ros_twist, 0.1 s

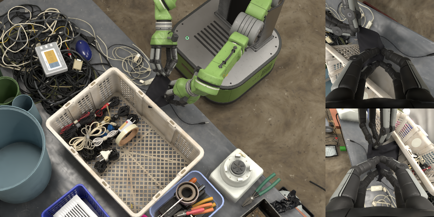R 545 149 130, 56 65 -52, 83 -37 42, 0, tips 18 -5 147, 18 5 148, -18 7 149, -18 -7 149. L 581 238 121, 17 -44 -88, -38 80 -47, 0, tips 18 8 148, 18 -7 148, -18 -5 148, -18 5 148. Camera 1145 805 1795, -28 -30 -91, -75 66 1

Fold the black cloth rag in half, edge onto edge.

right_twist: {linear: {x: 0.005, y: 0.006, z: -0.092}, angular: {x: 0.00, y: 0.00, z: 0.00}}
right_gripper: {position: 0.000}
right_thumb: {thumb_x: 0.000, thumb_y: 0.000, thumb_z: 0.000}
right_index: {index_x: 0.000, index_y: 0.000, index_z: 0.000}
right_middle: {middle_x: 0.000, middle_y: 0.000, middle_z: 0.000}
right_ring: {ring_x: 0.000, ring_y: 0.000, ring_z: 0.000}
left_twist: {linear: {x: 0.016, y: 0.015, z: -0.110}, angular: {x: 0.33, y: -0.02, z: -0.12}}
left_gripper: {position: 0.000}
left_thumb: {thumb_x: 0.000, thumb_y: 0.000, thumb_z: 0.000}
left_index: {index_x: 0.000, index_y: 0.000, index_z: 0.000}
left_middle: {middle_x: 0.000, middle_y: 0.000, middle_z: 0.000}
left_ring: {ring_x: 0.000, ring_y: 0.000, ring_z: 0.000}
